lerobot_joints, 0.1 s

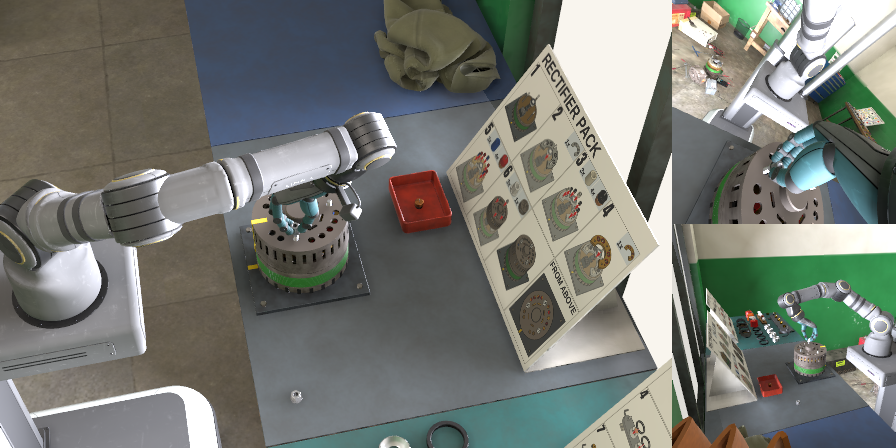R joints 48 53 69 72 -24 113 -137, 434 -48 147, 0 1 -100, -92 39 0, 6, tips 13 31 103, 20 48 105, 5 51 105. Torso joints 495. Base. Camera 315 -1001 1279, 12 64 -76, 98 -21 -2
{"j1.pos": 47.6, "j2.pos": 53.4, "j3.pos": 68.8, "j4.pos": 72.4, "j5.pos": -24.3, "j6.pos": 112.9, "j7.pos": -137.5, "grip.pos": 7, "thumb_x.pos": 12.8, "thumb_y.pos": 31.3, "thumb_z.pos": 103.5, "index_x.pos": 20.0, "index_y.pos": 48.3, "index_z.pos": 104.5, "middle_x.pos": 5.2, "middle_y.pos": 50.7, "middle_z.pos": 105.3, "t1.pos": 494.8, "forward.pos": 0.0, "left.pos": 0.0, "turn_left.pos": 0.0}

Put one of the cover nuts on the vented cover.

{"j1.pos": 47.2, "j2.pos": 53.4, "j3.pos": 68.6, "j4.pos": 72.4, "j5.pos": -24.9, "j6.pos": 113.1, "j7.pos": -137.8, "grip.pos": 0, "thumb_x.pos": 12.9, "thumb_y.pos": 39.4, "thumb_z.pos": 100.6, "index_x.pos": 19.0, "index_y.pos": 44.7, "index_z.pos": 103.1, "middle_x.pos": 5.0, "middle_y.pos": 44.3, "middle_z.pos": 102.4, "t1.pos": 494.8, "forward.pos": 0.0, "left.pos": 0.0, "turn_left.pos": 0.0}
